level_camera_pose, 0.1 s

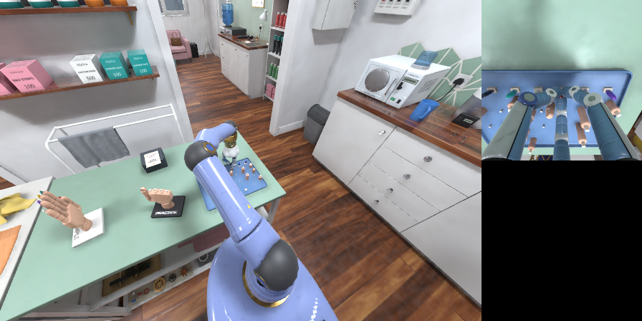R -53 694 634, 0 100 0, 100 0 -8, 1, tips 0 -8 147, 7 4 147, -9 5 147. Base. Camera 732, 0 72 69, 100 0 0
R487673409500600500600500492001t500500500i500500500m500500500 B500500500

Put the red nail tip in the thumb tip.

R487669408500600500600500492000t500503499i496498498m506497497
